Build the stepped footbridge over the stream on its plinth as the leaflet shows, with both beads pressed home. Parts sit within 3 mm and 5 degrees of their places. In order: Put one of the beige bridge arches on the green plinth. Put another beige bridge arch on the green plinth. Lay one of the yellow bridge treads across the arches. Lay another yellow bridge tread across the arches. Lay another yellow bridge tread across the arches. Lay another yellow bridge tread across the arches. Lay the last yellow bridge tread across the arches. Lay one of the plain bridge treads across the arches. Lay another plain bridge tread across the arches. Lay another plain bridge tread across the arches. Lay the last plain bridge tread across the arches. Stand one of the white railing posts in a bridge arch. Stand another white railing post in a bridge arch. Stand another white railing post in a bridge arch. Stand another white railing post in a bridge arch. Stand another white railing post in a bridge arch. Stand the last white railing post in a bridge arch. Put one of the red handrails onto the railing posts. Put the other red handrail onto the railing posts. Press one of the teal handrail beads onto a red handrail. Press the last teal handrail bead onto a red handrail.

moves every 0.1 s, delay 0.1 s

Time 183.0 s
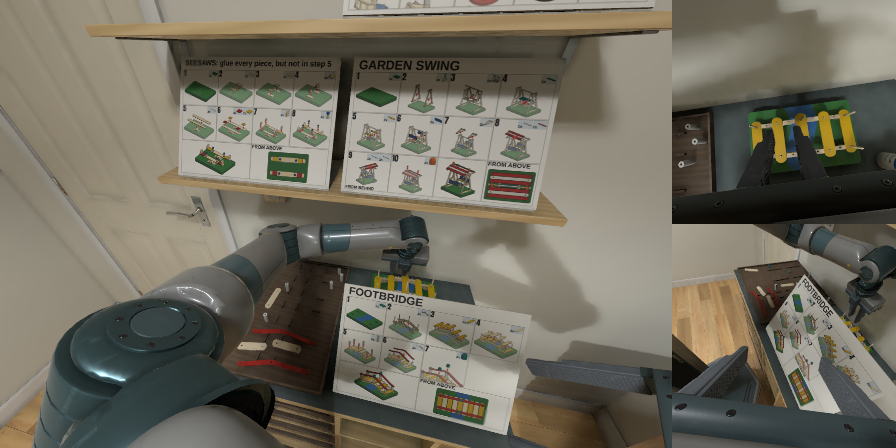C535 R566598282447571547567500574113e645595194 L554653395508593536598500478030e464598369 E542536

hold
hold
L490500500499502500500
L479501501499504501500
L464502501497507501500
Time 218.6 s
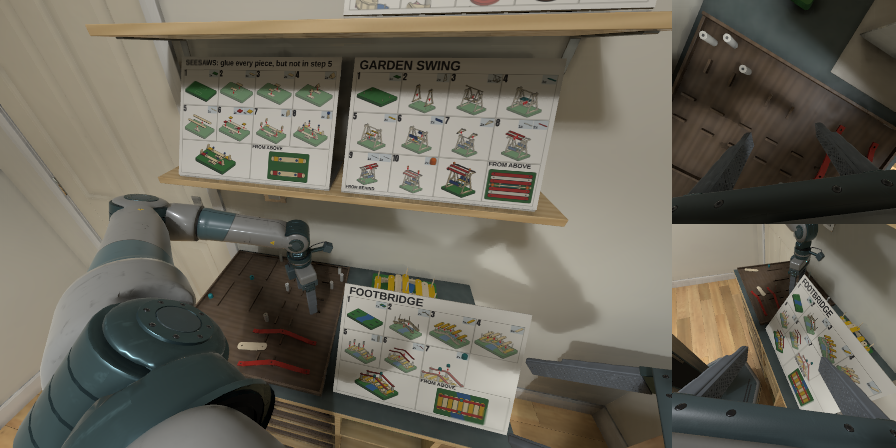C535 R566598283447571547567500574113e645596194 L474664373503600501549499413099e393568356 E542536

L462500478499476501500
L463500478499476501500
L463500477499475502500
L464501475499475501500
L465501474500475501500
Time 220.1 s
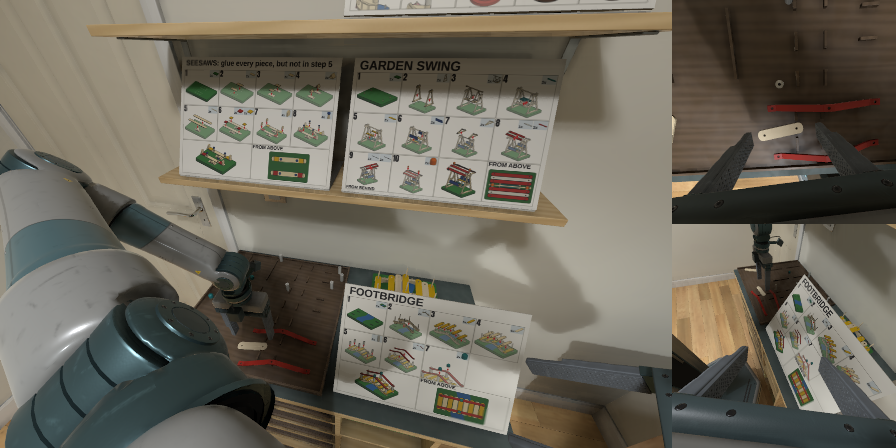C535 R566598283447571547567500574113e645596194 L439667347500600500599500488099e377542342 E542536

L493499492500494500500
hold
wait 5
L501499499
L502499499
hold
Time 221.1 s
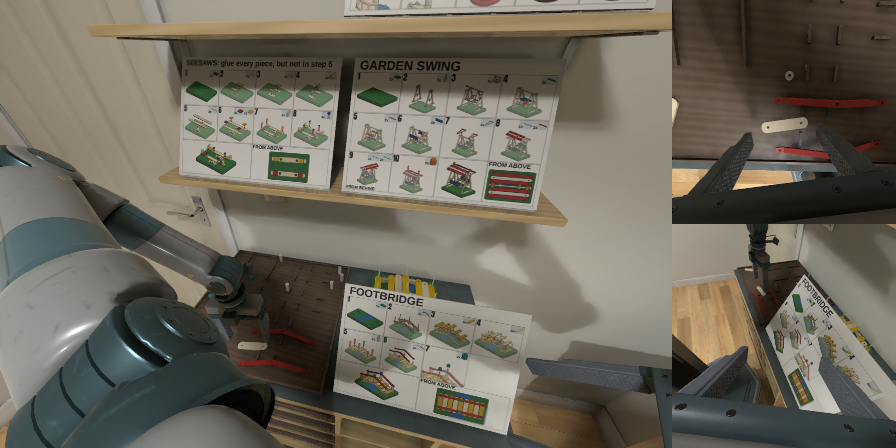C535 R566598283447571547567500574113e645596194 L436667345500600500600500495099e376540340 E542536

hold
hold
L500507499500500500503
L500515500
L500521499500500500496
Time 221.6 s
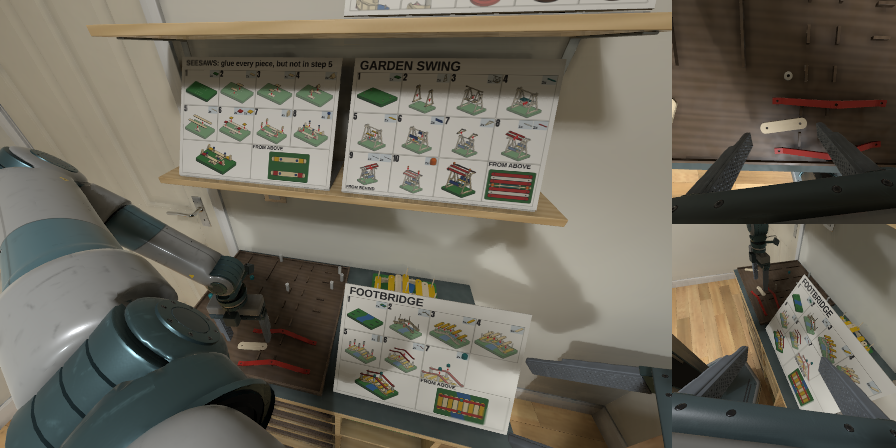C535 R566598283447571547567500574113e645596194 L437669345500600500600500495102e376541341 E542536

L500523499
L500521499
L500517499
L500513499
L500510498
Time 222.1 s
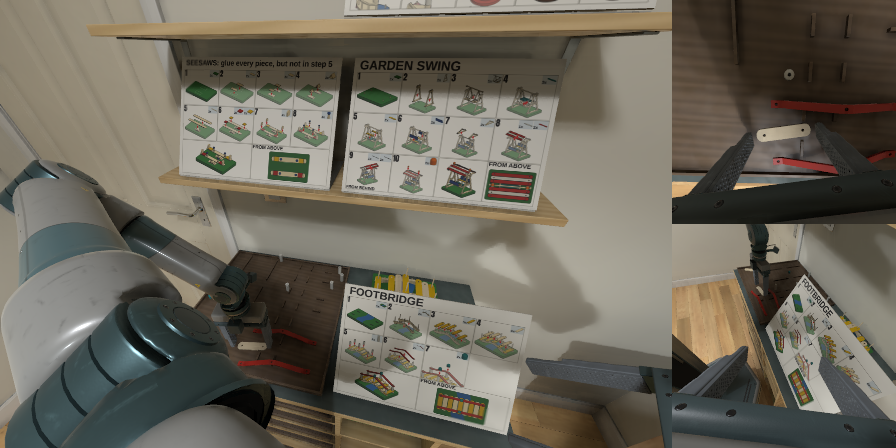C535 R566598283447571547567500574113e645596194 L437678345500600500600500495098e378549344 E542536

L500507498
L500505498
hold
hold
hold
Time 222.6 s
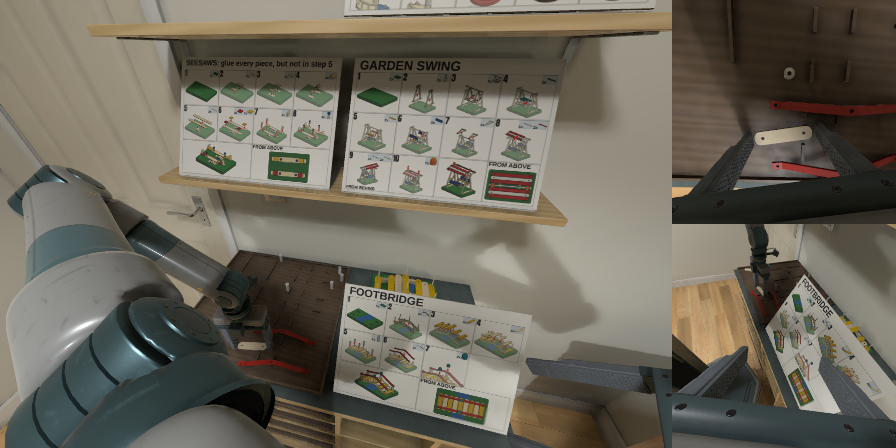C535 R566598283447571547567500574113e645596194 L437680345500600500600500495098e379551345 E542536

hold
hold
L499499499500500500495
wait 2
L500499499500500500495
hold
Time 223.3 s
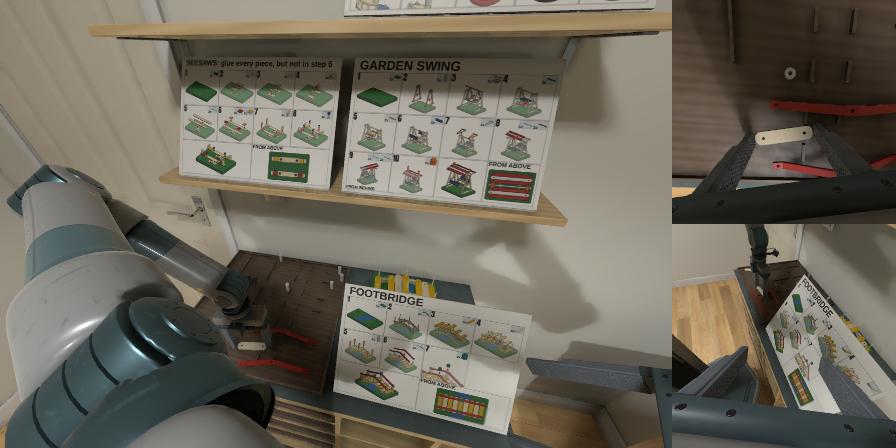C535 R566598283447571547567500574113e645596194 L437680345500600500600500495089e379550345 E542536

L500500499500500500495
hold
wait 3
L500489498
L500478498
L501462499501502500500
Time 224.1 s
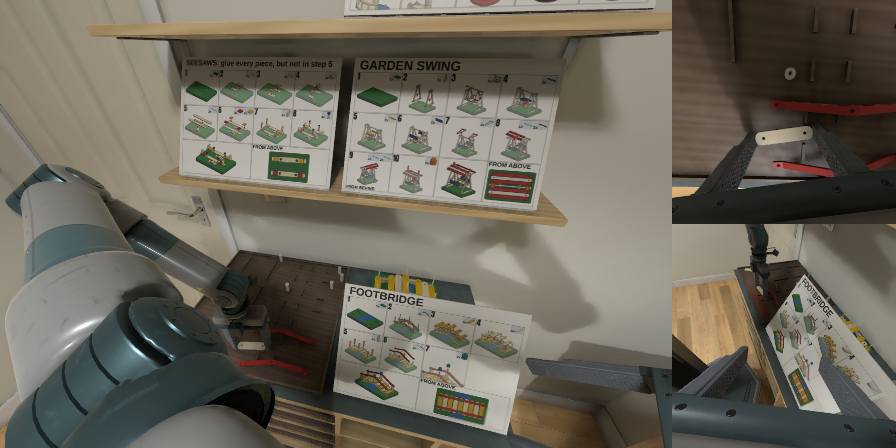C535 R566598283447571547567500574113e645596194 L437678345500600500600500495089e378548344 E542536

L503454500501504500500
L512460508501510499500
L520473515500517499500
L526486522500522499500
L529494525501525500500
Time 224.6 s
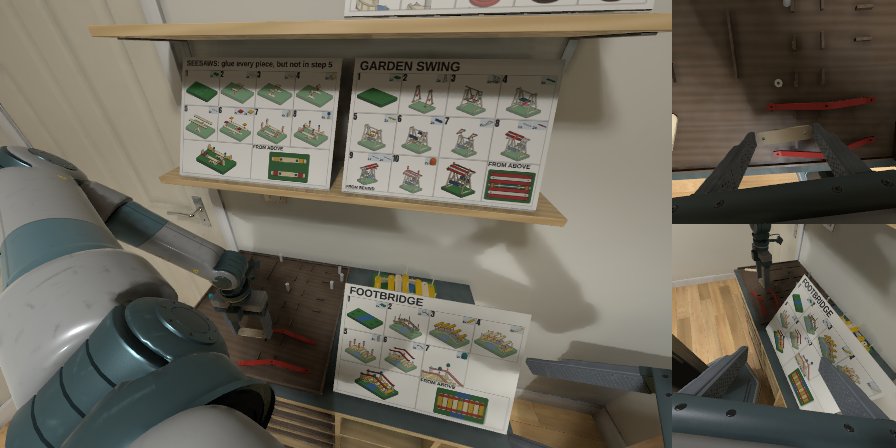C535 R566598283447571547567500574113e645596194 L440665348501600500599500483089e376541341 E542536

L529496525502525500500
L530497524502525499500
L529496524502525499500
L529497524502525499500
L530497524502525499500
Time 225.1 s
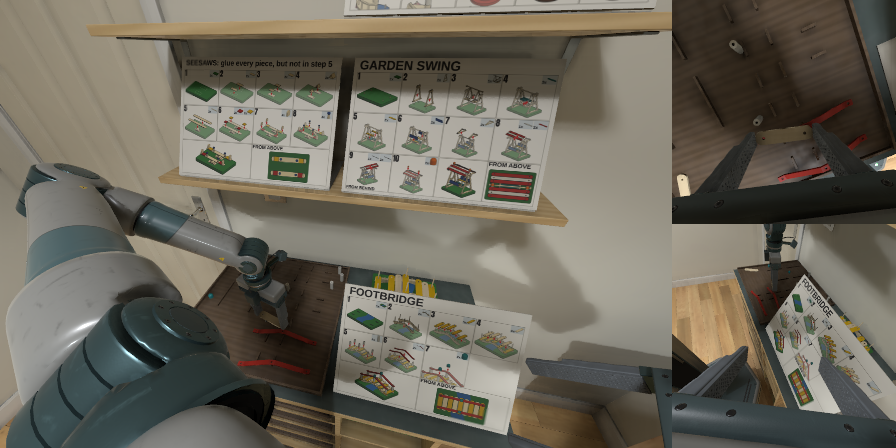C535 R566598283447571547567500574113e645596194 L452663358502600502587499450089e380549346 E542536

L532497524502525499500
L535498523501525499500
L536498521501525499500
L537498521501525499500
L537497521501525498500
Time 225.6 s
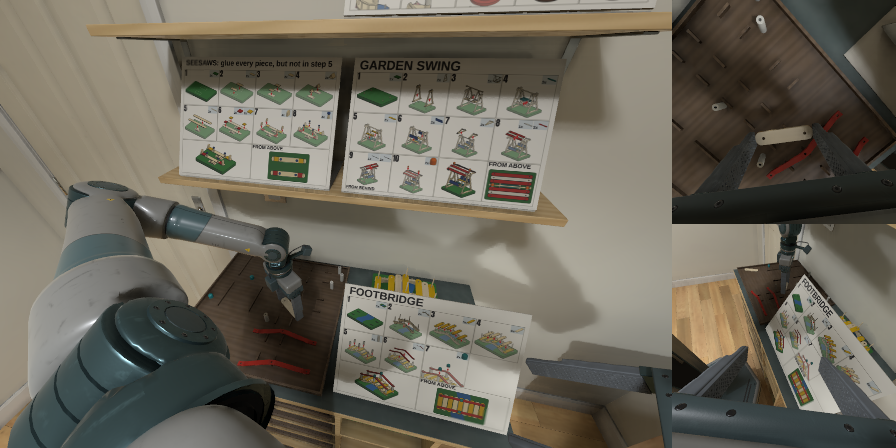C535 R566598283447571547567500574113e645596194 L467663368504600502561499421089e387562352 E542536

L538496520501525498500
L538496520501526498500
L539497519502526498500
L539497519502525499500
L539498519501525499500e532521517
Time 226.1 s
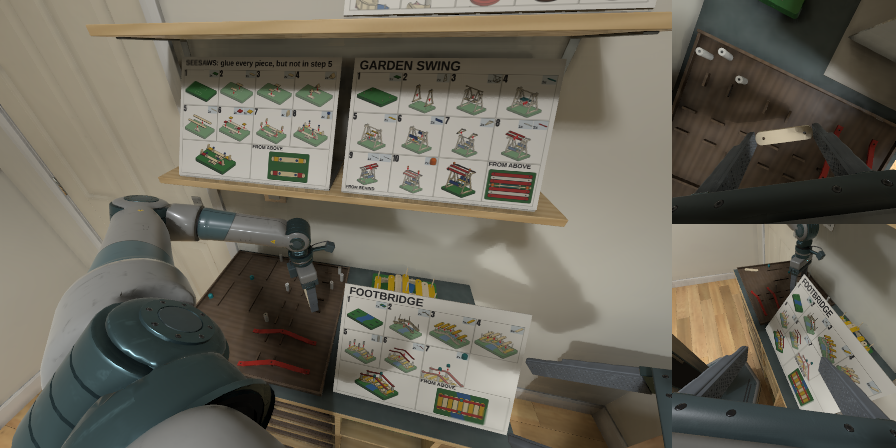C535 R566598283447571547567500574113e645596194 L481662376507600501532499405089e395571357 E542536

L539498519501525498500
L542497521501525497500
L547494521501523496500
L555491522501520494500
L562488523500516492500
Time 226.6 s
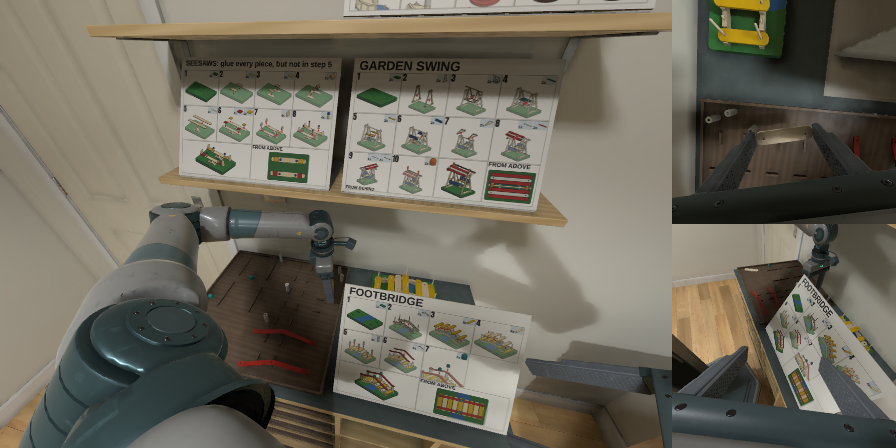C535 R566598283447571547567500574113e645596194 L498662384510599499499499400089e408579363 E542536

L566485523500514490500
L568483522500512489500
L568482518500510488500
L569480513499507488500
L569477506499504487500
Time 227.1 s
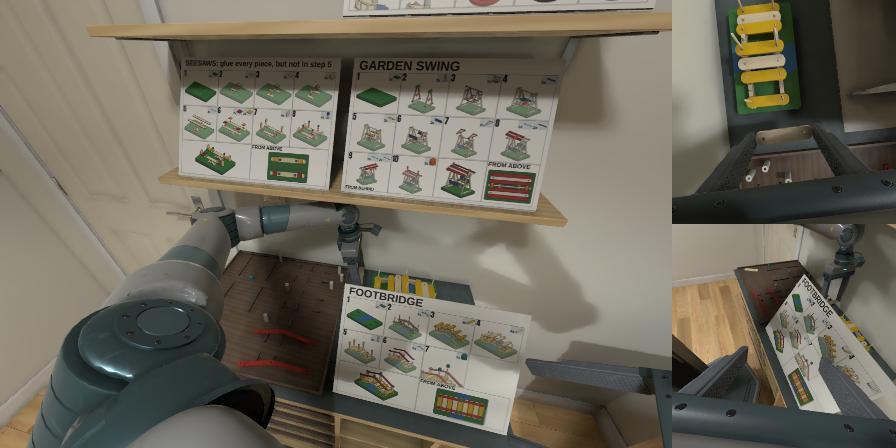C535 R566598283447571547567500574113e645596194 L527655394525597494479499402089e430587370 E542536

L569476499498502487500
L569479494499501489500
L568484491499500492500
L564490490
L557496488
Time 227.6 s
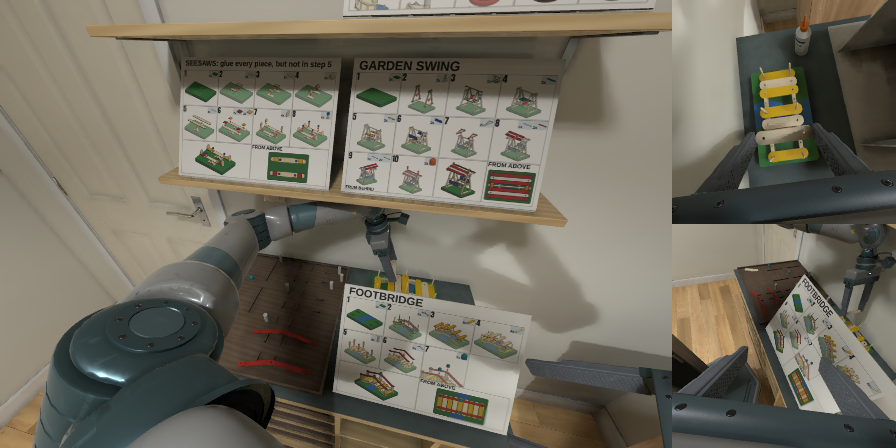C535 R566598283447571547567500574113e644596194 L555648392537593491478500403089e449590372 E542536

L548498489
L537501490
L522508494501500503500
L509516497502500506500
L501523498503500511500
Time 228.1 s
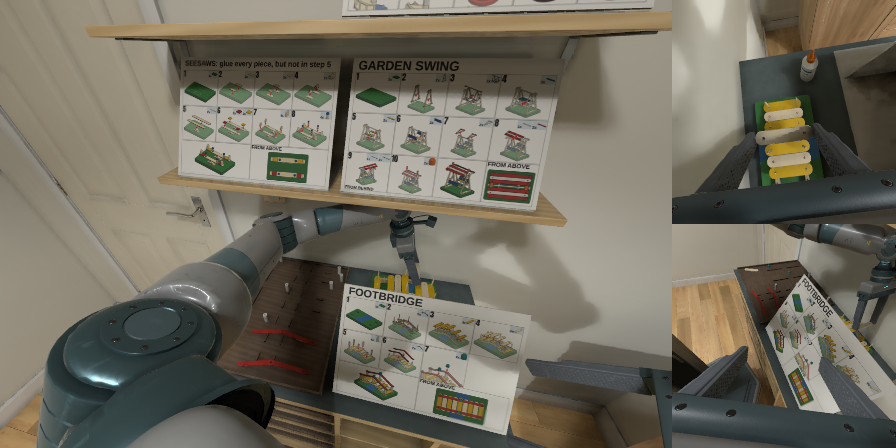C535 R566598282447571547567500574113e644596194 L568650389535593492478500403089e463592372 E542536

L499525499504500515500
L498522499504500518500
L499516500504500518500
L499511500504500517500
L498508500504500514500
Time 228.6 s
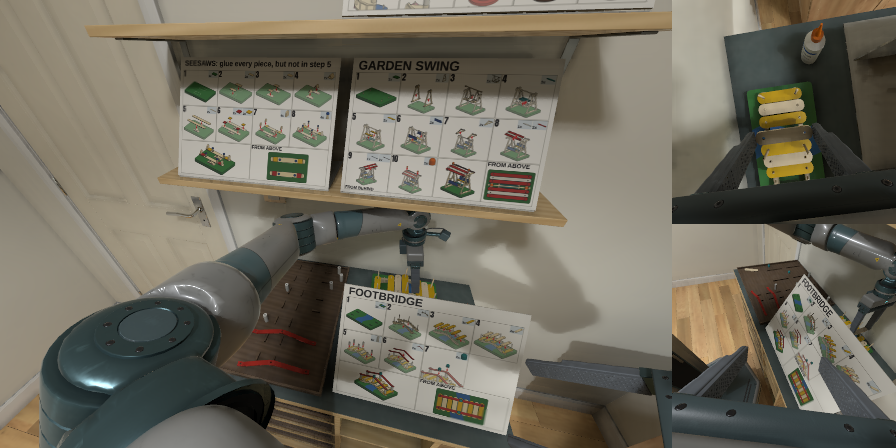C535 R566598282447571547567500574113e644596194 L568659389516599496478500403089e473592371 E542536

L498505499503500511500
L498504500503500509500
L498503499502500507500
L499503498501500505500
hold
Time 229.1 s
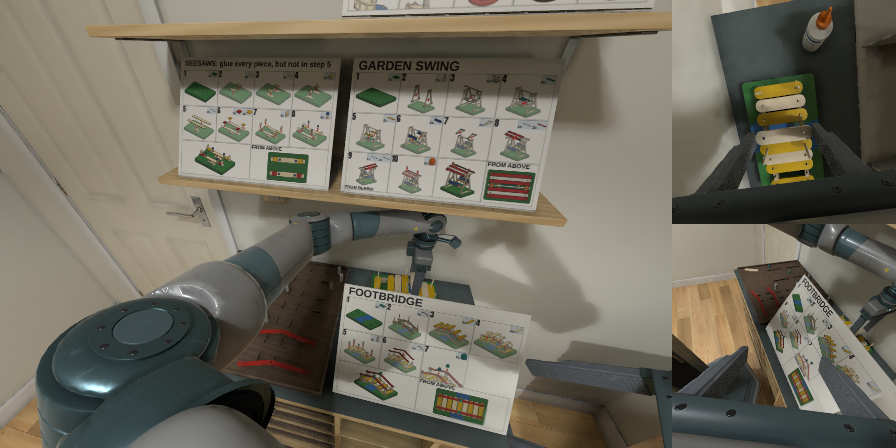C535 R566598282447571547567500574113e644596194 L568661389501600500478500403089e483590369 E542536

L499500499
hold
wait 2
L499502500
L498505501
L498507500
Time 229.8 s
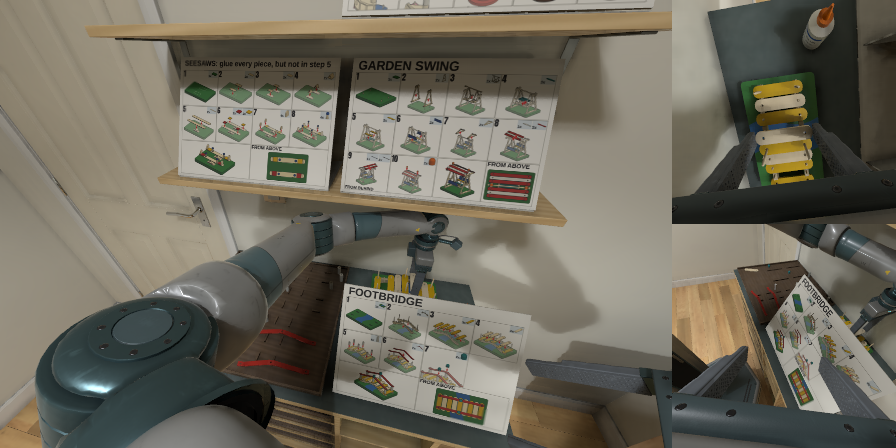C535 R566598282447571547567500574113e644596194 L568662389500600500478500403089e485590369 E542536

L498506500
L499505499
L499503499
hold
hold
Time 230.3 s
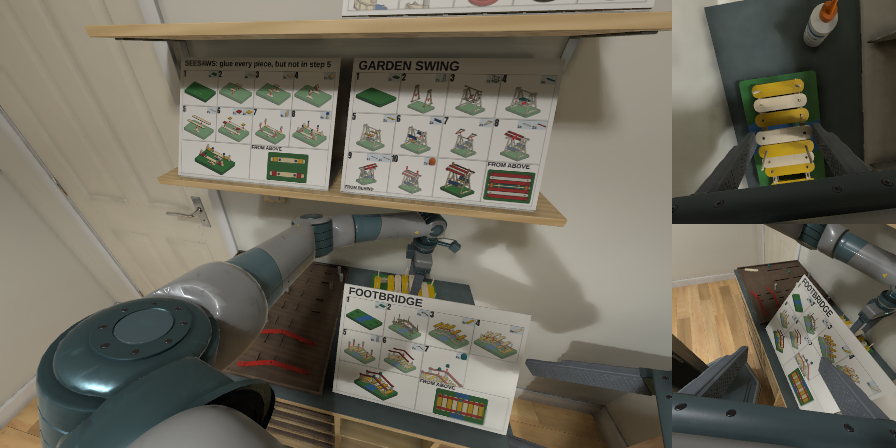C535 R566598282447571547567500574113e644596194 L567665389500600500478500403089e485591368 E542536

hold
L499500499
hold
L499501499
hold
L499501499
L499501499
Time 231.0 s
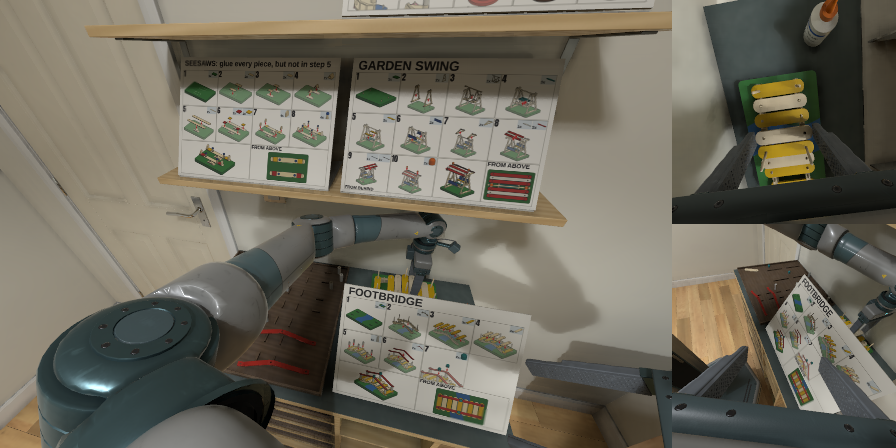C535 R566598282447571547567500574113e644596194 L567665389500600500478500403089e485591368 E542536

L499501499
L499501499
L499501500
L499502500
hold
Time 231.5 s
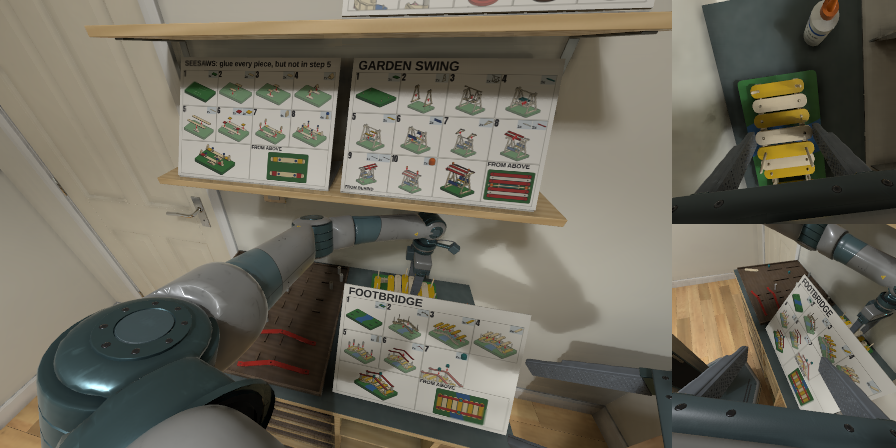C535 R566598282447571547567500574113e644596194 L567666389500600500478500403089e485592368 E542536

hold
hold
hold
L500500499
hold
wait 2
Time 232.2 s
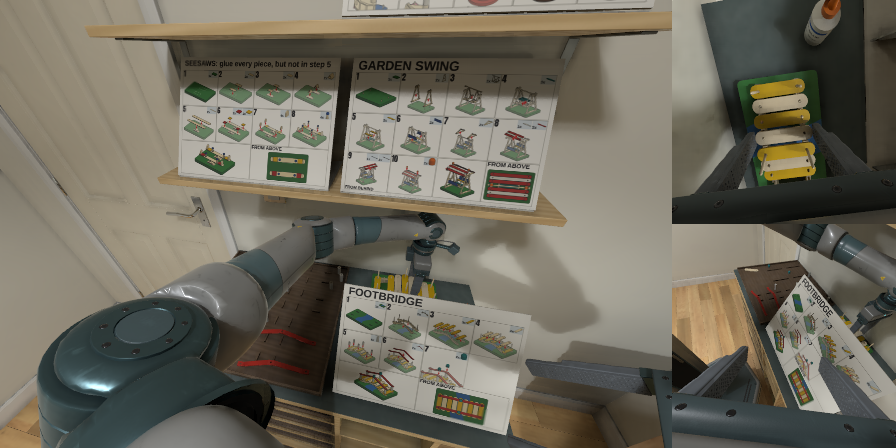C535 R566598282447571547567500574113e644596194 L568667389500600500478500403089e485592368 E542536

hold
L499499499500500500514
L499499499500500500510
hold
hold
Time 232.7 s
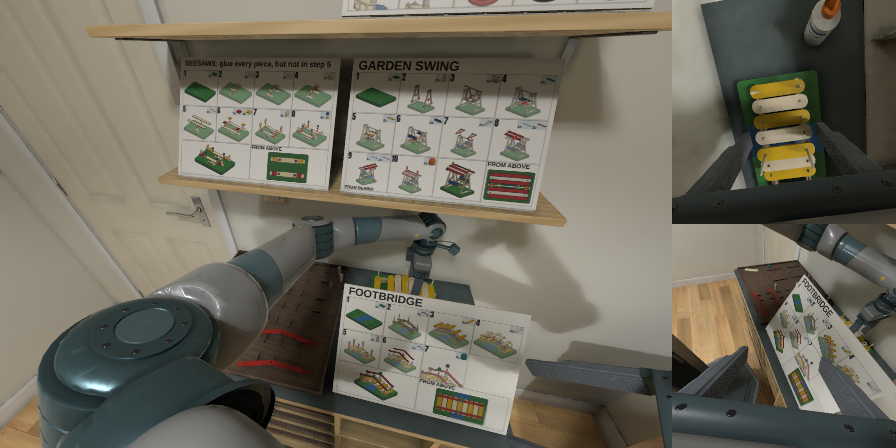C535 R566598282447571547567500574113e644596194 L568667389500600500478500403099e485592368 E542536

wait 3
L499495499
L499489499
L494484501499500498500
L486482503499500495500
L479485504498500493500
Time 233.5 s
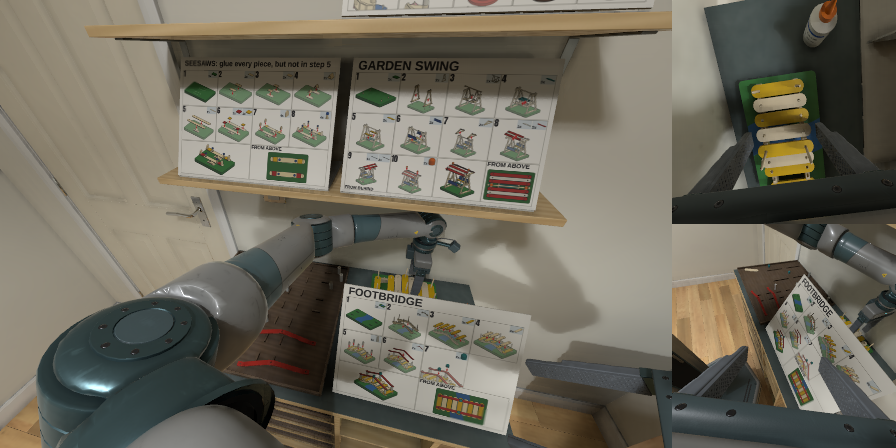C535 R566598282447571547567500574113e644596194 L566663390502600499478500403099e482591369 E542536

L476489504498500492500
L481493502498500493500
hold
hold
hold
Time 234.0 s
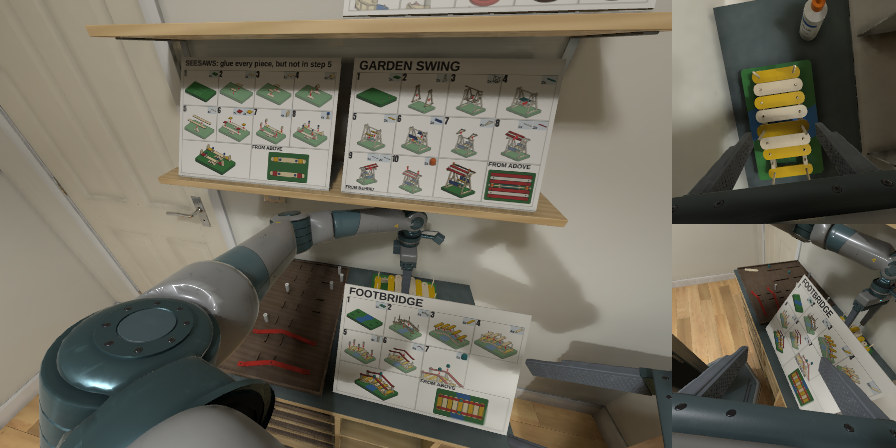C535 R566598282447571547567500574113e645596193 L560660391510600498478500403099e472591371 E542536

hold
hold
L489498501
L479498503
L464498505
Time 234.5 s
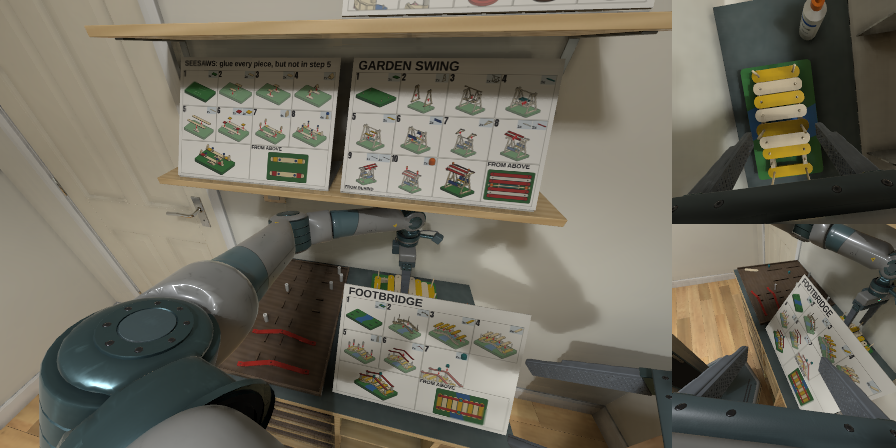C535 R566598282447571547567500574113e644596194 L559660391510600497478500403099e470591372 E542536

L452498507
L441498507
L433499506
L430499500500501501500
L430500494
